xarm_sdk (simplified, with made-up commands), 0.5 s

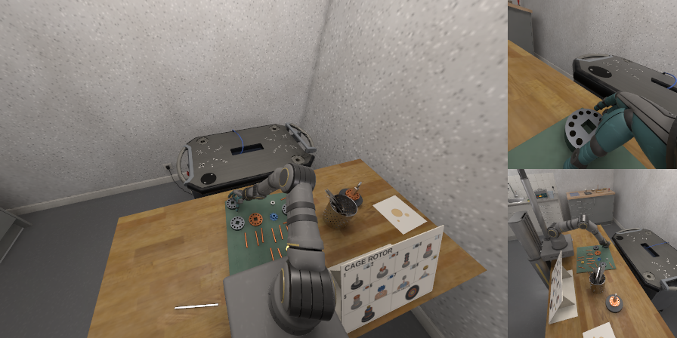R 553 86 26, -10 47 -88, 97 23 1, 61, tips 13 -11 103, 13 89 104, 5 37 63. Base. Camera 18 134 817, 67 -21 -71, -30 -95 0
arm.set_servo_cartesian([553.3, 85.8, 25.9, 179.3, -28.6, 103.6])
arm.set_gripper_position(643)
arm.move_thumb(12.5, -10.8, 103.1)
arm.move_index(12.7, 88.8, 103.6)
arm.move_middle(5.2, 36.8, 62.6)
base.move(0.0, 0.0, 0.0)

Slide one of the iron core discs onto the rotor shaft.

arm.set_servo_cartesian([553.4, 85.3, 24.9, 179.2, -28.5, 103.6])
arm.set_gripper_position(533)
arm.move_thumb(12.5, -6.3, 104.6)
arm.move_index(12.7, 78.3, 105.5)
arm.move_middle(5.2, 37.0, 62.4)
